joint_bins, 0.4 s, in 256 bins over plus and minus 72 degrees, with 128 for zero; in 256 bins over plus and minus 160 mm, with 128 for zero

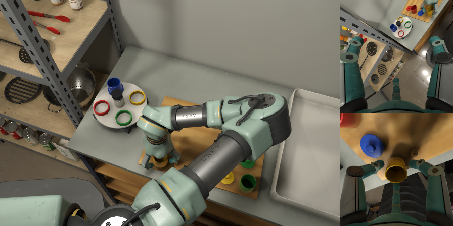R joints 91 57 -122 130 -133 78 46, 345 -270 888, -1 0 -100, -99 -17 1, 62, tips 0 -39 147, 33 19 147, -34 19 147. L joints 88 49 -37 141 -118 113 -89, 373 135 1263, 46 -51 -73, -80 -60 -8, 142, tips 0 82 147, 71 -41 147, -71 -41 147. Torso joints 435. Base. Camera -30 -308 1784, 52 0 -86, -5 -100 -3

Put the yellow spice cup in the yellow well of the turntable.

128 128 128 128 128 128 128 57 128 136 126 120 123 126 136 123 125 128 128 128 128 128 128 128 255 128 128 128 128 128 128 128 128 128 128 128 128 128
